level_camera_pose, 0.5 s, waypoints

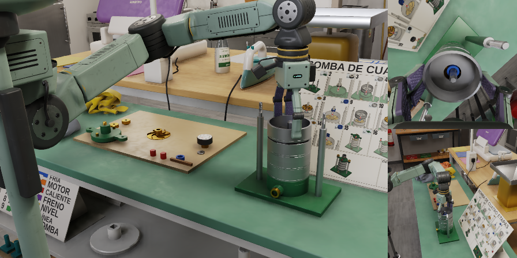R 199 327 857, 0 100 0, 6 0 -100, 94. Base. Camera 495, -1 36 93, 100 4 0
R550582464500600500506500400094 B500500500

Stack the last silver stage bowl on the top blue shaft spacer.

R550583464500600500506500400108 B501500500
